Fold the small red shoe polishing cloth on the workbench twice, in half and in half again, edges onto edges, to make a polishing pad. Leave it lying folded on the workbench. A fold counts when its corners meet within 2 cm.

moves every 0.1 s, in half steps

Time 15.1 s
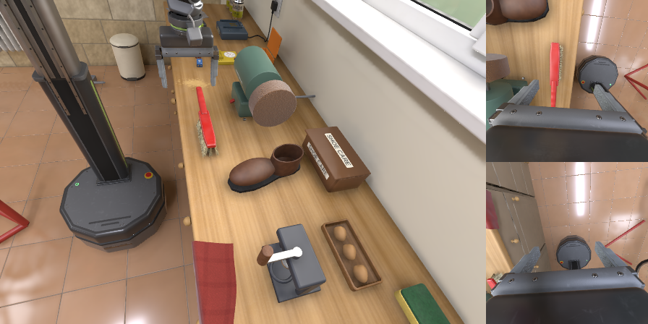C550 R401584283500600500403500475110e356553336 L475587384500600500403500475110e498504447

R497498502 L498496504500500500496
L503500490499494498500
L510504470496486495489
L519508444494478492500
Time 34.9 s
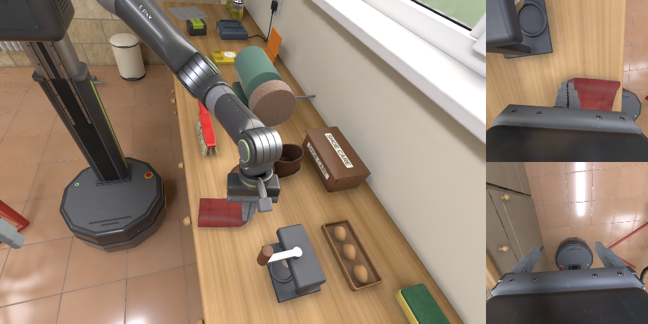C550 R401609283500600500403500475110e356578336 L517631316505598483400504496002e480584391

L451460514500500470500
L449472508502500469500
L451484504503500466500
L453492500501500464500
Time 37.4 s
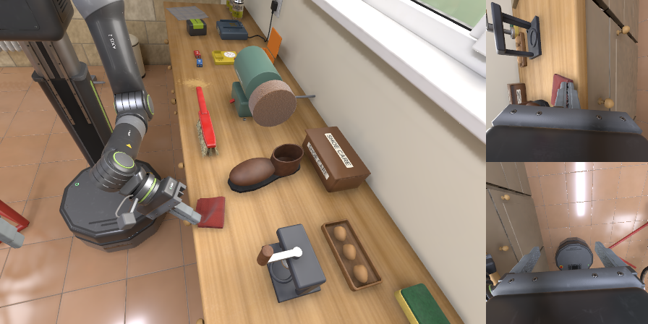C550 R401609283500600500403500475110e356578336 L488635313576563486436576497002e432615392

L496496501499498498513
hold
L498498501500500500500
hold
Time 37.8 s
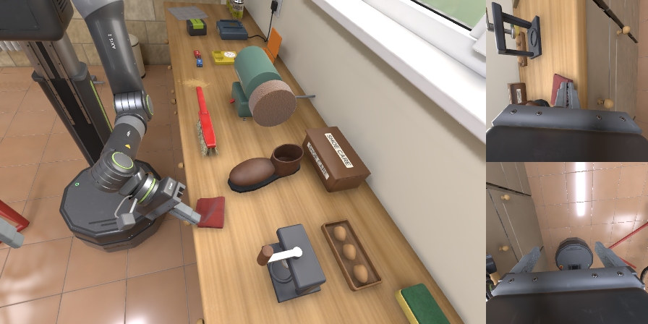C550 R401609283500600500403500475110e356578336 L487635313576563486436577497007e432615392

hold
hold
L492490503
L481480504
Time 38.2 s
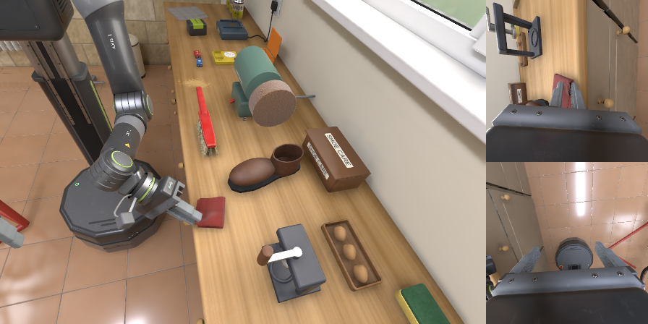C550 R401609283500600500403500475110e356578336 L487634313576563486436577497015e431615392

L470466507501500502512
L465452513499500506500
L467440516499500513540
L472430520501500522540
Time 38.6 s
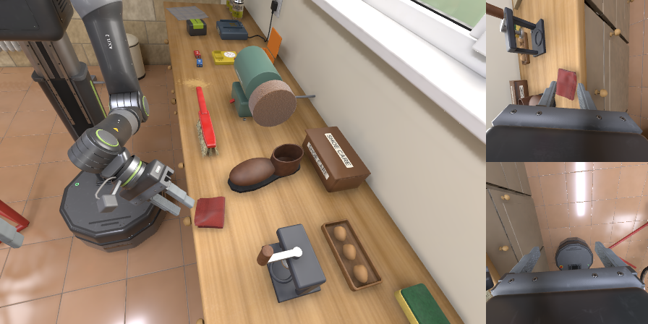C550 R401609283500600500403500475110e356578336 L480623316571569486430572497048e429615391

L480428520500500524540
L486438518499500523540
L488450514499500518540
L491464511501500514500
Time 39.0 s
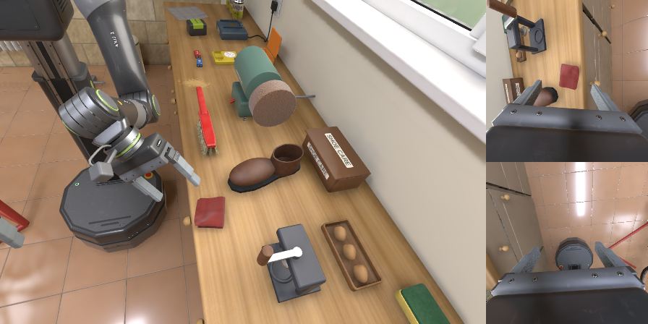C550 R402609283500600500403500475110e356578336 L477611319560579485420560497106e438611387

L493476507
L495490504500498503500
L497496502
hold
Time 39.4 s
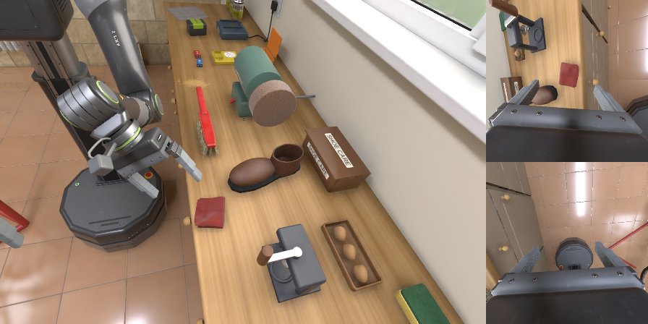C550 R401609283500600500403500475110e356578336 L476609320558580485418558496110e441610385

hold
hold
hold
hold
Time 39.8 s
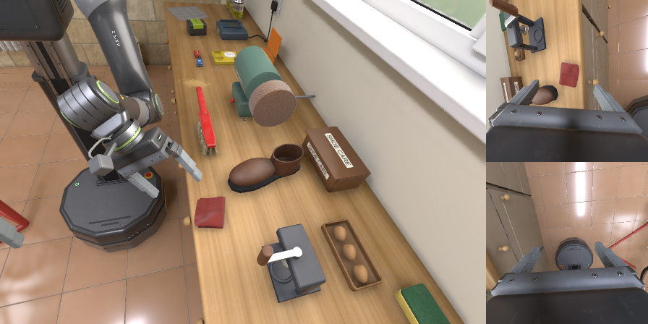C550 R401609283500600500403500475110e356578336 L477609320558580485418558496110e441610385

hold
hold
hold
hold
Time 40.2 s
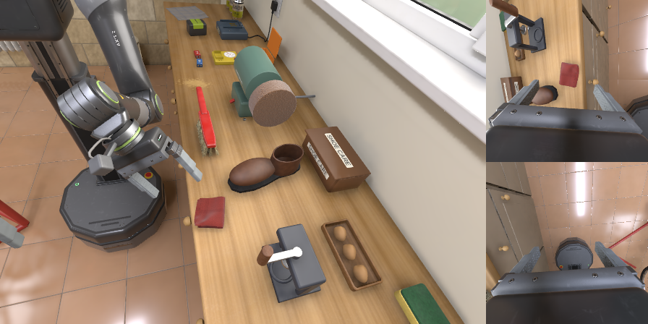C550 R401609283500600500403500475110e356578336 L477609320558580485418558496110e441610385

done
